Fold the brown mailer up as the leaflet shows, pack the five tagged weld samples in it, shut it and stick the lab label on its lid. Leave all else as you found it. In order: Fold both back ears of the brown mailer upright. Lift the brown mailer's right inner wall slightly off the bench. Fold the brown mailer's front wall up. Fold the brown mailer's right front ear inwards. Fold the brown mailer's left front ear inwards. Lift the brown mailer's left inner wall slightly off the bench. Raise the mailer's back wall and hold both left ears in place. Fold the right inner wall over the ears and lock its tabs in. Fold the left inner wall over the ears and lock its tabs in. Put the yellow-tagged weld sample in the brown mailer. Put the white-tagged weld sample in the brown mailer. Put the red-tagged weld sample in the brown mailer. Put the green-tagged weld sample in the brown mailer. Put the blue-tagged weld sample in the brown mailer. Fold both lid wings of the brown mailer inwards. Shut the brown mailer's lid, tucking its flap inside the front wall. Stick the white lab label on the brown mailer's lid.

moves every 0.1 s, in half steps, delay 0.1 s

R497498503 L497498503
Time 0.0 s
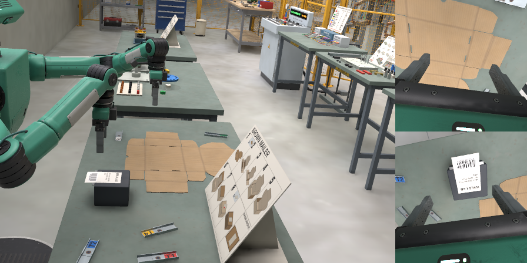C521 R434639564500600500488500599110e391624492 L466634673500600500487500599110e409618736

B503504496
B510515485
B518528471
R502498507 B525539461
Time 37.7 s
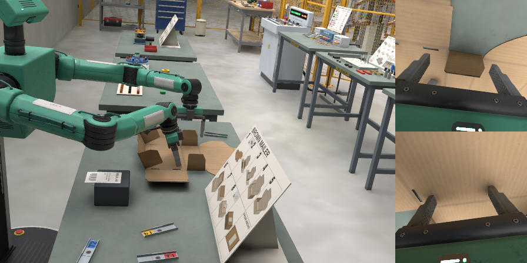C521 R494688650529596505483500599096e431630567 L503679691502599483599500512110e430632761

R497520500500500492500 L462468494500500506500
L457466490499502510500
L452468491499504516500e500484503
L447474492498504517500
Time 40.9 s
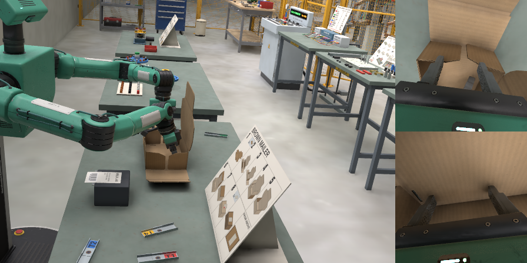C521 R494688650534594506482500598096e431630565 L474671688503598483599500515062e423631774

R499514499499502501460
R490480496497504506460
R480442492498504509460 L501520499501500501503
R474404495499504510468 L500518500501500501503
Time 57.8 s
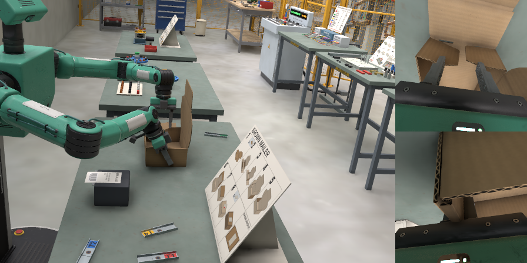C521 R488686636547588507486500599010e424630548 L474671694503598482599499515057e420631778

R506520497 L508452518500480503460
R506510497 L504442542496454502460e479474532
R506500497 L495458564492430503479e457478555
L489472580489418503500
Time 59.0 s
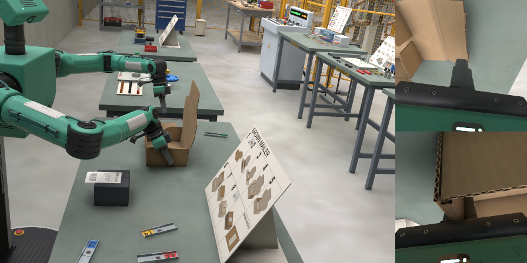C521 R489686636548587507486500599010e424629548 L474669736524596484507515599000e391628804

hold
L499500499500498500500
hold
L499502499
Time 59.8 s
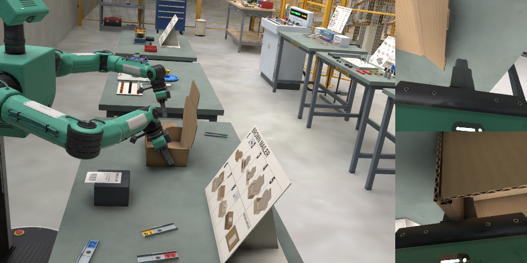C521 R489686636548587507486500599010e424629548 L475679743526595486487518597000e386630807

L501544460477500495500
L505518436462500494500
L508500420453500495500
L509494416453500495500
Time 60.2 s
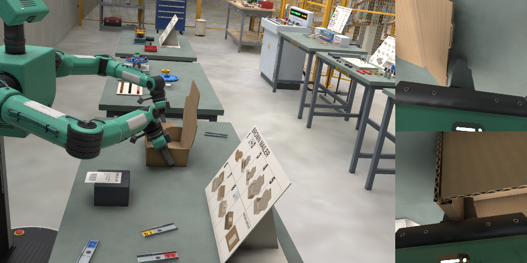C521 R489686636548587507486500599010e424629548 L476689736529591471487533593000e385634806

L510484425462500494500e507518493
L508466442472500495500e508508494
L505444453479500497500e510498495
L505430456481500496500e514494494
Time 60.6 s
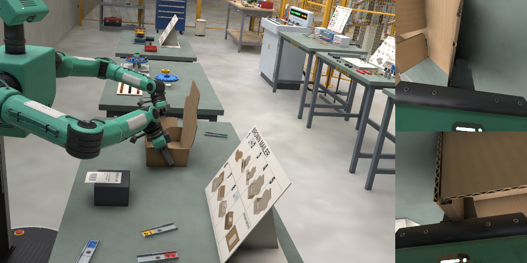C521 R489686636548587507486500599010e424629548 L478685721531579448489558581000e386638805

L505430445486500498500
L506440435489500498516
L506458432493498496500
L505474436495496493500
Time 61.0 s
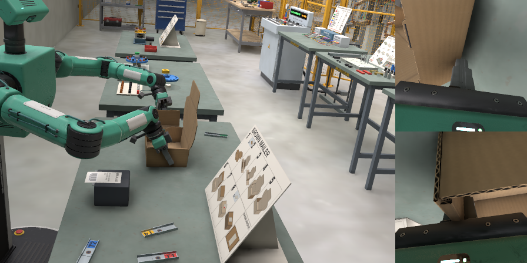C521 R489686636548587506487500599010e424629548 L479672711533573440489566574008e389636803

L503486459
L499494483
hold
hold
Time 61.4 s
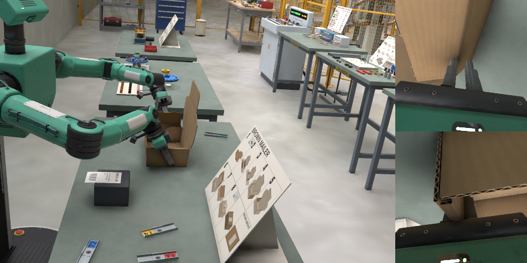C521 R489686636548587507486500599010e424629548 L480669703536570439490568573016e394637801

hold
hold
hold
L497498497
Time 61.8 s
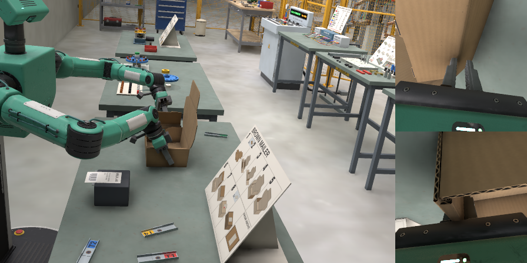C521 R489686636548587507486500599010e424629548 L480669703536570439490568573016e394637801

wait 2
L499498499
L498498496500498500519
L502504480500494494500
L504510463502490489533
L504512457511488488500
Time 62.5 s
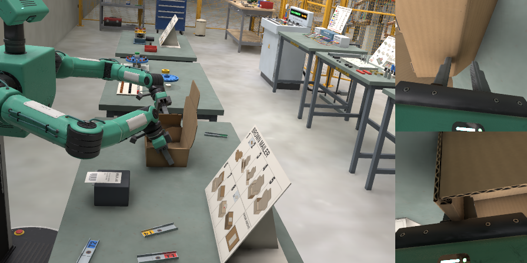C521 R489686636548587507486500599010e424629548 L481669700540569440490568572045e394638800

L503508459519488488508
L503516465532490489500
L500526473545490490496e560496452
L501532482558492494500
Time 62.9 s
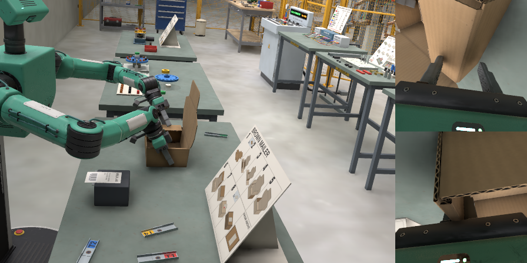C521 R489686636549587507486500599010e424629548 L482672693550574455489556582061e401639795

L502534489565496497492
L501530499564498502500
L497526506557498503490
L496522513541498505500
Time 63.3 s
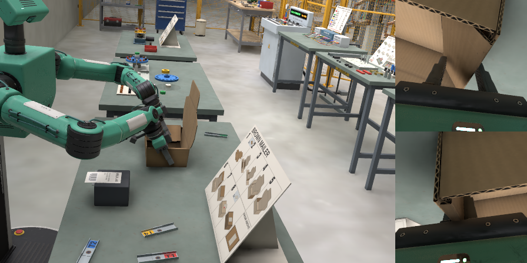C521 R489686636548587507486500599010e424629548 L482679692552585492487517598043e415637783

L496522516528500505490
L496518519514500502484e505494494
L495516517504500501476
hold
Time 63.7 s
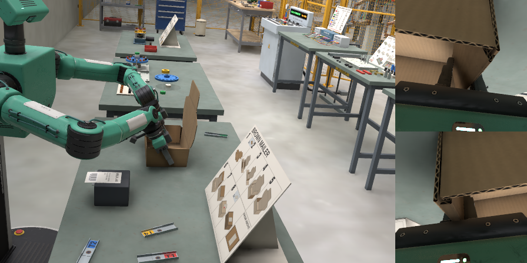C521 R489686636548587507486500599010e424629548 L482682694550586507486500599020e420635777

L497506503
hold
hold
hold
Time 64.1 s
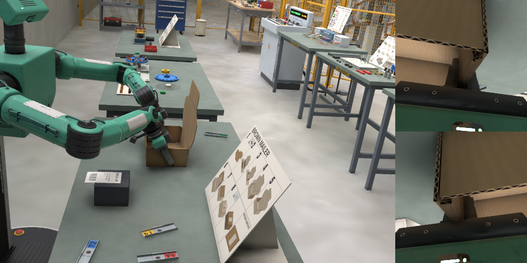C521 R489686636549587507486500599010e424629548 L481683695550586507487500599010e419635778

L497512500
L497520500
L496526502
L497528500
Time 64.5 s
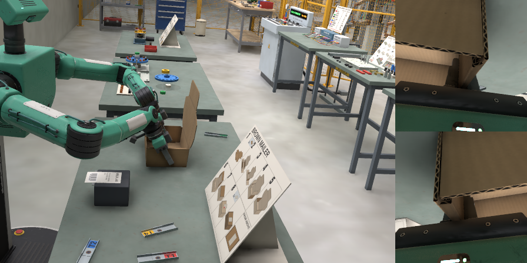C521 R489685636549587507486500599010e424629548 L481684696550586507486500599010e419636778

L499532501
L499536501
L499540501
L501540501
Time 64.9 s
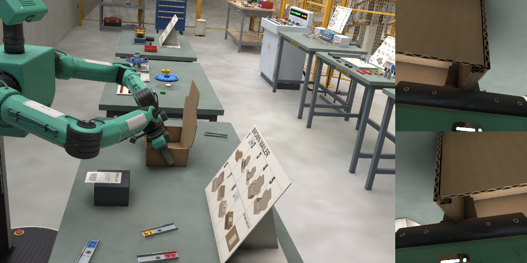C521 R489685636549587507486500599010e424629548 L481686696549587507486500599010e419637778

L501538501
hold
hold
R501500499 L503514500
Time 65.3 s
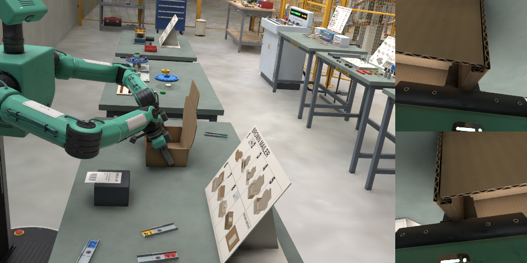C521 R489685636549587507486500599010e424629548 L481686696547588506486500599010e419637778

R501498499500500497521 L501494499501502493521
L501490499
R501498499
hold
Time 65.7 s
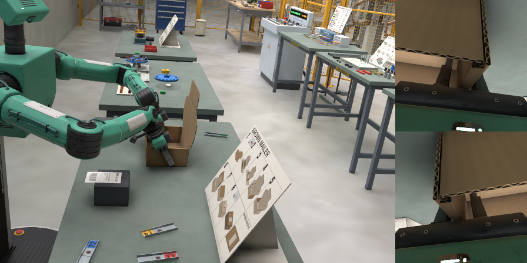C521 R489685636549587507486500599031e424629548 L481685695548587507487500599031e419637778

R496492499 L496490499
R483458498 L484454496e504476501
R467416494500502500525 L471414493501500499524e507458504
R461396480503512500500 L454396493501508501500e502452510
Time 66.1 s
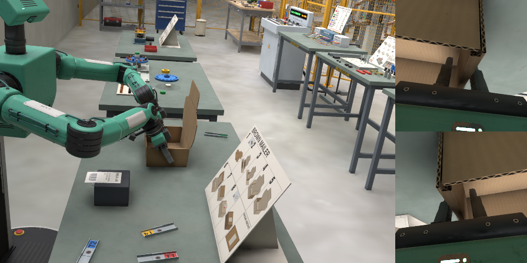C521 R487680636549587507486500599032e424628547 L479679695549587507487500599031e419635778

R467408462507524501500 L443410497505520507500e494456519
R483446424513550504500 L432448503512546514500
R497480388517574508500 L421486509516568521500
R502502371522586509500 L414510513518580525500
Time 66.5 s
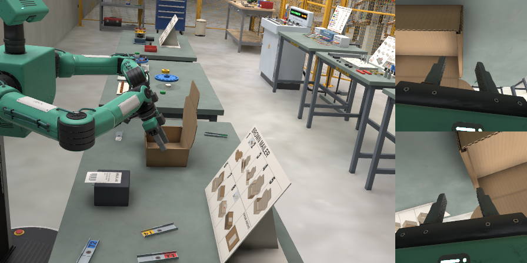C521 R482665624549587500512493599056e420620540 L467665695545589501510494599055e418626782

R501506370523588508500 L411518516518582525500
R499508368523588508500 L410518518518582525500
R499510368522588509500 L409518519519582526500
R502510368522588509500 L410516520519582526500e480490519
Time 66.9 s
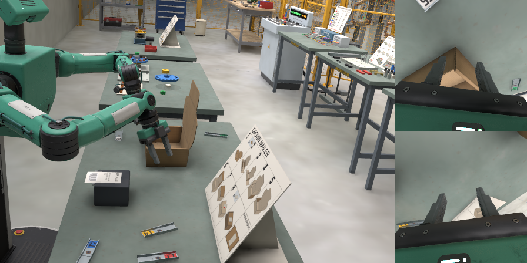C521 R483666597538591487569481570056e412622528 L449668698526596492564489576055e409624791

R503508370523588508500e460504460 L412516522519584526500e486490512
R502510368521588506500 L410514523519584526500e489494512
R504508372521586506500 L416512523518578522500
R502510377522586509500 L447508516510550515500
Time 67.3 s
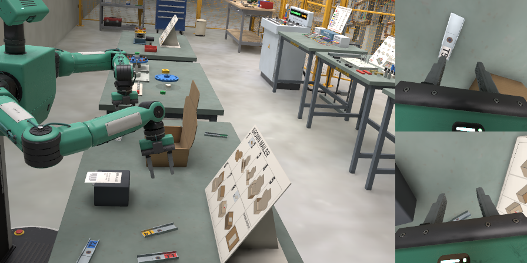C521 R484668570522596482597479512056e403624519 L431671703505600497597496525055e406623794

R502508380522586509500 L479504505
R501508381521588506500
R498510378521588506500
R501508375521588506500
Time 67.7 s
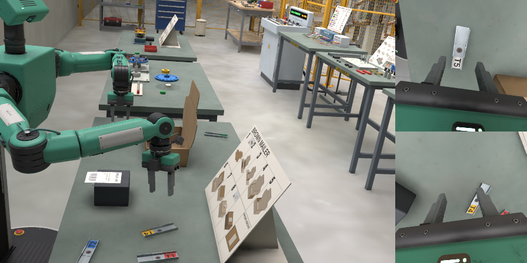C521 R485670545507599489585489449056e396625514 L426672704500600499599500510055e405623795

R505506382520580508500
R506502426513552504500
R502500472504520501500
hold
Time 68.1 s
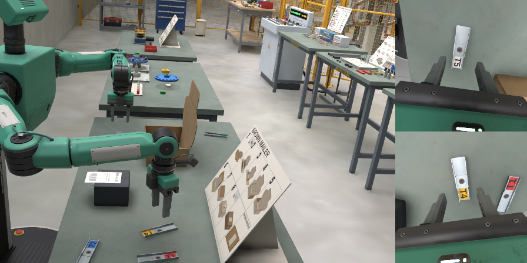C521 R486672525500600501552501415056e394626512 L426672704500600500599500511055e405623795

hold
R499496504
hold
hold
R499496504
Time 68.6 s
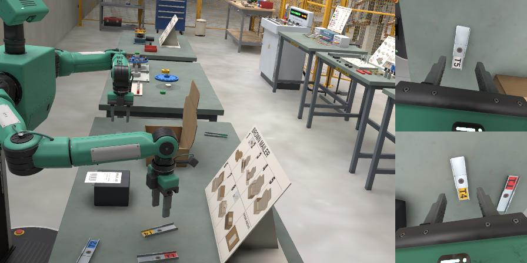C521 R486672525500600500553500415056e394626512 L426672704500600499599500511055e405623795

hold
hold
hold
R499526501500502500500
